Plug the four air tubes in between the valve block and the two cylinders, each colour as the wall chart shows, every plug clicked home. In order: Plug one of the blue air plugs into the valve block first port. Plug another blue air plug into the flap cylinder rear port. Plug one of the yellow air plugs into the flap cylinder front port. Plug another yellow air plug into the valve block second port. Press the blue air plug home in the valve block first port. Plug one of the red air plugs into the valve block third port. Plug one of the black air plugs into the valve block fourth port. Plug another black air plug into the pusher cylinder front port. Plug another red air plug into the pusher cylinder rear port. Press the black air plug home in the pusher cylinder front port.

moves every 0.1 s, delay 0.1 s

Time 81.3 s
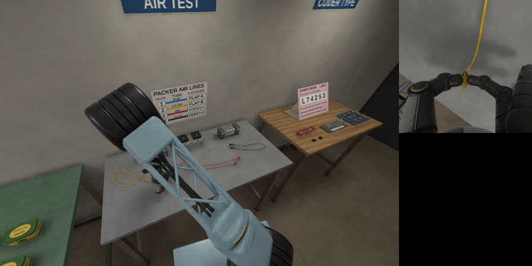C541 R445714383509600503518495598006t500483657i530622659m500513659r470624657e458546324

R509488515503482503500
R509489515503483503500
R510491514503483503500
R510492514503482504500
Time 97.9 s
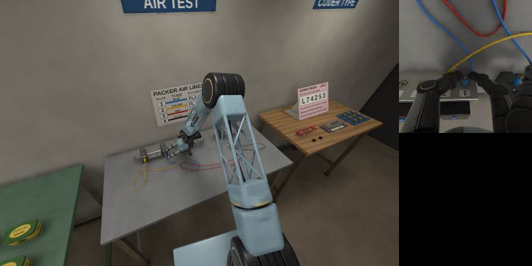C541 R468713454481592533408495461012t500481676i530625657m500516678r470625657e517555375

Rt500499500m500495500
Rt500505498i500499501m500493497r500498501
Rt500511495i500494505m500484492r500495504
R500500500t500518492i500493506m500476488r500493506
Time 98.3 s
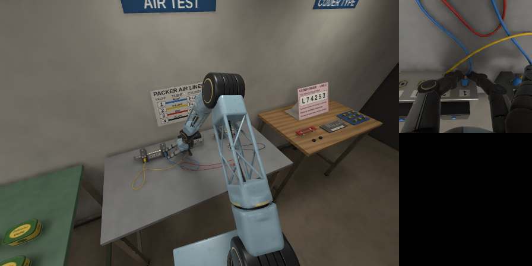C541 R468714454481592533408495461008t500482676i530624658m500514678r470623658e517555375

Rt500518492i500492506m500476488r500492506
Rt500518492i500492506m500475488r500492506
Ri500492506m500474487r500492506
Rt500518492i500492505m500473487r500492505
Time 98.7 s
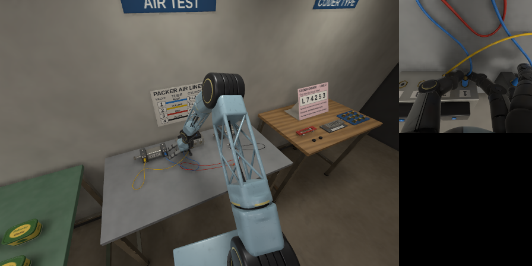C541 R468714454481592533408495461005t500485675i530614665m500513677r470614665e517555375

Ri500492505m500473486r500492505
R499500501t500519491i500492505r500492505
R499500502i500492505m500472485r500492505
R499499503t500521490i500492504m500469483r500492504
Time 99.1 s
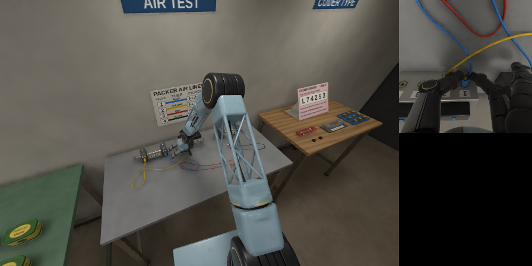C541 R467714454481592533408495461004t500485675i530604672m500512677r470604672e517555375

R498499504t500522490i500495502m500468483
R498500505500500500500i500496501r500496502
R497500506t500521490i500496501r500497501
R497499506
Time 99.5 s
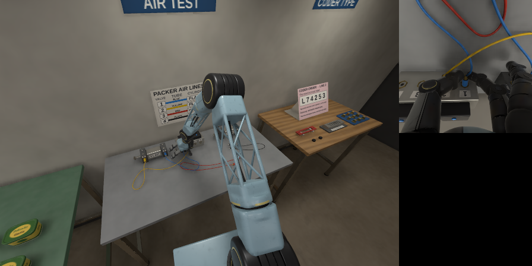C540 R467714455481593532408495461004t500485675i530596675m500513677r470597675e517556376

R497499506
R497499507
hold
R496499508
hold
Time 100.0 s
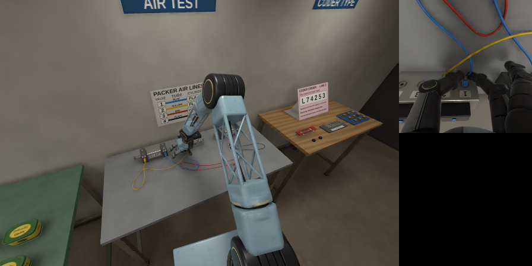C540 R467714455481593532408495461004t500485675i530594676m500513677r470595676e517556376

hold
hold
hold
R496498507
R496497507
R496496508
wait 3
R496497506
R497498505
R498498503
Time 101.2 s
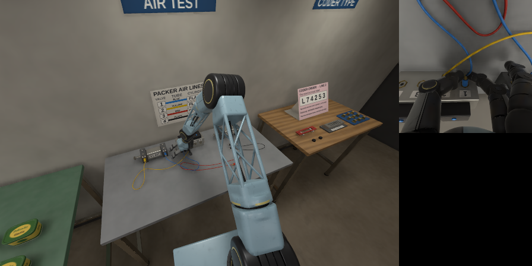C540 R467714455481593532408495461004t500485675i530594676m500512677r470595676e517556376

R499499502
R499499501
R500500500
R500500500
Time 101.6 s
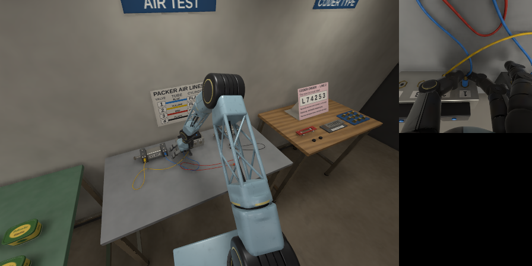C541 R467714454481593533408495461004t500485675i530594676m500512677r470595676e517556375

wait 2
Rt500511495m500483492
Rt500499500m500499500
Rm500501500
hold
Rt500500499
R500500500t500499500i500502499m500501500r500502499
Rt500496500i500504498m500504500r500504498
Rt500496500m500504500
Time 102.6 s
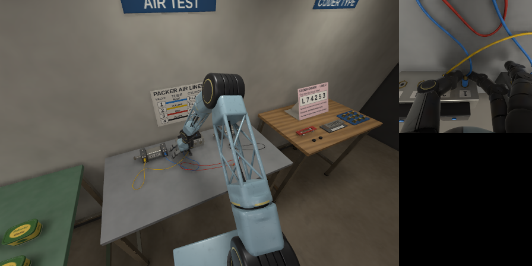C541 R468714454481593533408495461009t500483675i530594676m500515677r470595676e517556375

hold
Ri500511494r500512494
Rt500498500i500515492m500501500r500515491
Rt500498501i500519488r500516490
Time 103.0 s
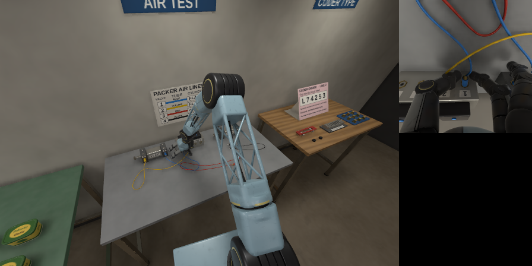C541 R467714454481593533408495461016t500479675i530600673m500519678r470601673e517556375

Rt500498501i500512492r500508495
Rt500498501i500509494r500512492
Rt500498501i500505496r500514490
Ri500503498r500517487
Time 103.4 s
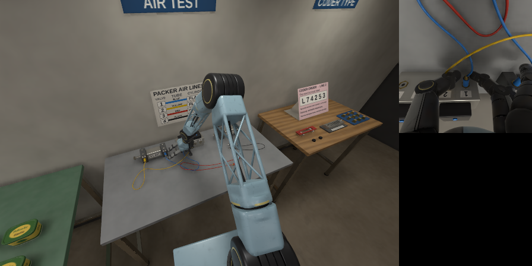C541 R468714454481593533408495462018t500478676i530619661m500519678r470609669e517556375

Rr500519484
Rr500521482
Rr500521482
R497496498r500518485
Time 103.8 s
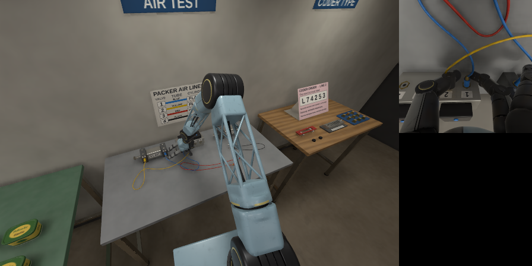C541 R468714455482593533407495462018t500478676i530622659m500519678r470611667e516556375

R497491497m500500501r500519484
R497485496r500520483
R498479494r500521480
R503477494t500501500i500501499r500499500
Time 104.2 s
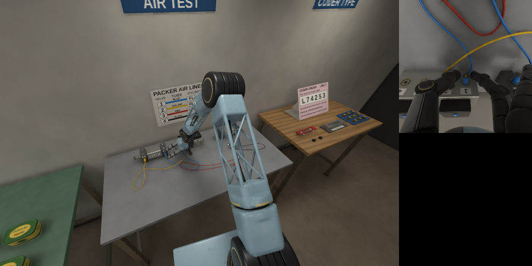C541 R468711454482593533408495462020t500477676i530622659m500520678r470627655e517553374

R504477493t500501500i500502498r500495505
R504479492r500498502
R504482492r500502498
R504486493i500501499r500502498
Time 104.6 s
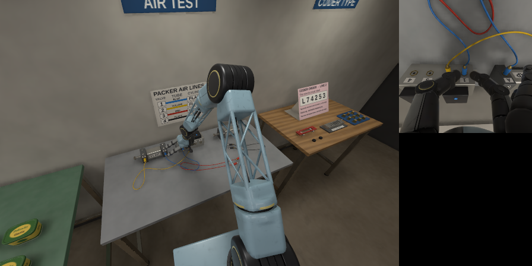C541 R469702451481592533408495461019t500478676i530623658m500520679r470624658e521546369

R503490495
R502494497
hold
hold
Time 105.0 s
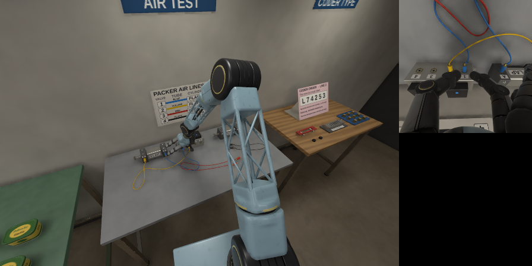C541 R470697449481592533408495461019t500478676i530624657m500520679r470623658e524542366

hold
Rt500496501m500504501
Rt500481506m500521505
Rt500460507m500545505
Rt500443501m500557500
